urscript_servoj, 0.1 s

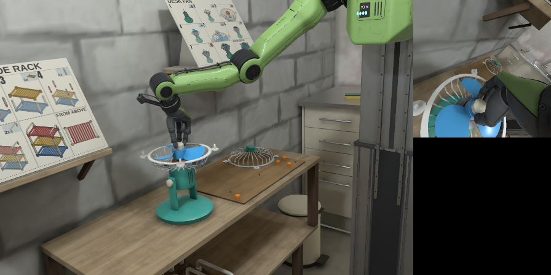R joints 39 28 46 -112 131, 476 -475 256, 8 7 -99, -90 -42 -11, 31, tips 13 23 124, 25 68 126, 7 70 125, -10 42 57. Torso joints 942. Base. Camera 1194 503 613, -63 -73 -27, -74 67 -7
servoj([0.6847, 0.4912, 0.8115, -1.9552, 2.2874])
rq_move(173)
set_thumb([0.013, 0.023, 0.124])
set_index([0.025, 0.068, 0.126])
set_middle([0.007, 0.070, 0.125])
set_ring([-0.010, 0.042, 0.057])
set_torso([0.942])
set_base([0.000, 0.000, 0.0000])

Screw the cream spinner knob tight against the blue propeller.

servoj([0.5082, 0.5177, 1.1146, -1.8976, 1.9727])
rq_move(124)
set_thumb([0.014, 0.014, 0.124])
set_index([0.025, 0.080, 0.125])
set_middle([0.007, 0.079, 0.125])
set_ring([-0.010, 0.041, 0.061])
set_base([0.000, 0.000, -0.0001])
